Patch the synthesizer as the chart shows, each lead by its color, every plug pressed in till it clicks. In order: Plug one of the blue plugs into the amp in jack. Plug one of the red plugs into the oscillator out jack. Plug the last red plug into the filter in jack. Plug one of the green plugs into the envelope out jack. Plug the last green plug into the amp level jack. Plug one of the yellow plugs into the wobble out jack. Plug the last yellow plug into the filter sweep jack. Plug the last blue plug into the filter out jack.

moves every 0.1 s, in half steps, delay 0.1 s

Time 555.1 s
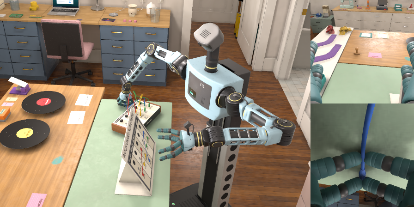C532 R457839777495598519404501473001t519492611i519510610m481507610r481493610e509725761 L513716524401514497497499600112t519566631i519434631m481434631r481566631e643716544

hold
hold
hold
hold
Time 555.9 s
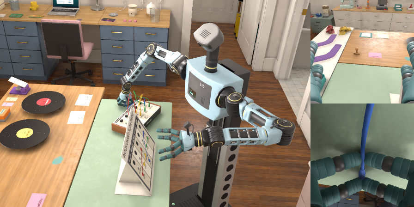C532 R457839777495598519404501473002t519492610i519509609m481507608r481492608e509725761 L513716524401514497497499600112t519566631i519434631m481434631r481566631e643716544

Rt500494500i500505500m500507501
Rt500496500
hold
hold
hold
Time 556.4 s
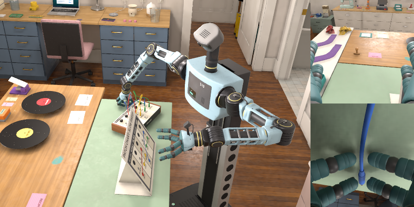C532 R457839777495598519404501473012t519486609i519514609m481514609r481487609e509725761 L513716524401514497497499600112t519566631i519434631m481434631r481566631e643716544

R501498498
R501496498
hold
R503496499
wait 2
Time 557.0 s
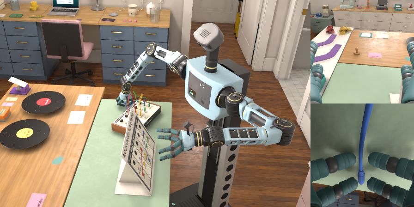C532 R457838776495598519404501473012t519486609i519514609m481514609r481486609e509724761 L513716524401514497497499600112t519566631i519434631m481434631r481566631e643716544

hold
hold
Rt500505500i500495500m500495500r500505500
hold
Rt500505500i500495500m500495500r500505500
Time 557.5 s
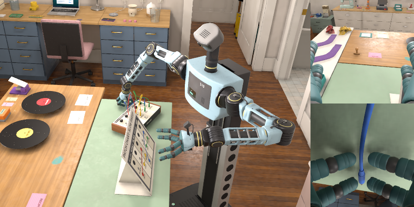C532 R457838776495598519404501473008t519488609i519512609m481511609r481489609e508724761 L513716524401514497497499600112t519566631i519434631m481434631r481566631e643716544

Rt500505500i500495500m500495500r500505500
Rt500505500i500495500m500495500r500505500
Rt500506500i500494500m500495500r500505500
Rt500502498i500498498m500499499r500501499
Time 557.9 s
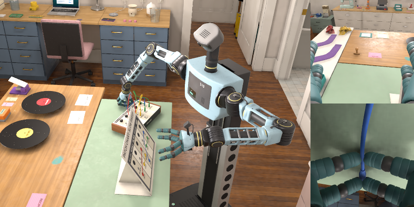C532 R457838776495598519404501473000t519492611i519509611m481507610r481493610e508724761 L513716524401514497497499600112t519566631i519434631m481434631r481566631e643716544

R502498501t500504497i500494496m500496497r500504497
Rt500505495i500492494m500494495r500506495
Ri500493495m500494496r500506496
hold
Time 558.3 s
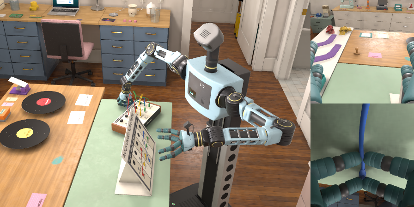C532 R457838776495598519404501473000t519492611i519509611m481506609r481494609e508724761 L513716524401514497497499600112t519566631i519434631m481434631r481566631e643716544

hold
hold
hold
hold
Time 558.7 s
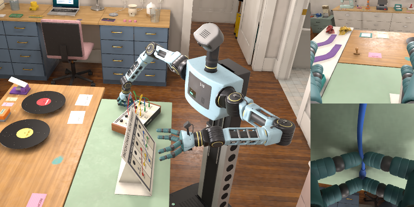C532 R457838777495598519404501473000t519492610i519508610m481506609r481494609e508724761 L513716524401514497497499600112t519566631i519434631m481434631r481566631e643716544

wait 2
R503494499 L502494501
R503482499e498484499 L502484501e498486499
R502468501e500468500 L502468501e498470499
R500450500t500506496i500493495e497450498 L503450499e500454500
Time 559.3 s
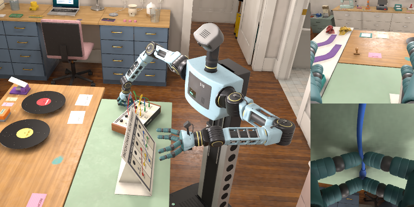C532 R457837776496598519404501473000t519492610i519508610m481506609r481494609e508722761 L513715524401514497497499600112t519566631i519434631m481434631r481566631e643714544

R502436501e488428493 L504436500e498448499
R503434499t500505497i500494496m500495497r500505497e488426493 L504434500e498448499
R503438499e493436496 L503440499e498448499
R503442499e498442499 L502444501e498448499
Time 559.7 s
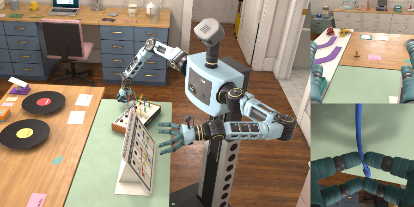C532 R457828776495598519404501473000t519493610i519509610m481506609r481494610e506711760 L513706524401514497497499600112t519566631i519434631m481434631r481566631e643706544

R502446501e500448500 L502446501e498448499
R502446501e500448500 L503448502e500448500
R502448501e502452501 L504448500e500448500
R502446501e500448500 L503446499e500446500
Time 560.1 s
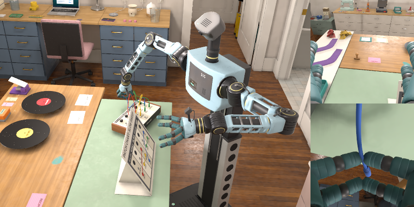C532 R457820776495598519404501473000t519493610i519509610m481506609r481494610e506703760 L513698524401514497497499600112t519566631i519434631m481434631r481566631e643699544

R503448499e502450501 L503448499e498446499
R503446499e502448501 L503448499e498448499
R503448499e502450501 L502448501e500448500
R502448501e502452501 L503448502e500450500
